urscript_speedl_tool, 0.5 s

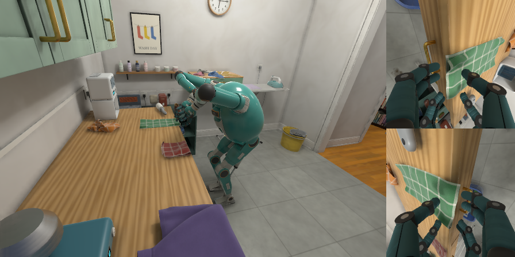R -98 535 1265, -56 76 -33, 71 64 28, 40, tips 0 -29 146, 12 28 147, -12 28 147. L -78 536 1185, -65 76 2, -76 -64 -10, 41, tips 0 30 146, 12 -28 146, -12 -28 146. Base. Camera 1433, 1 44 90, 100 -3 0

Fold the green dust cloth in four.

speedl(in_tool([0.003, 0.012, 0.031, 0.00, 0.00, 0.00]), a=5) # right
rq_move(173) # right
set_thumb([0.000, 0.000, 0.000]) # right
set_index([0.000, 0.000, 0.000]) # right
set_middle([0.000, 0.000, 0.000]) # right
speedl(in_tool([0.003, -0.009, 0.029, 0.00, 0.00, 0.00]), a=5) # left
rq_move(171) # left
set_thumb([0.000, 0.000, 0.000]) # left
set_index([0.000, 0.000, 0.000]) # left
set_middle([0.000, 0.000, 0.000]) # left
set_base([0.000, 0.000, 0.000])
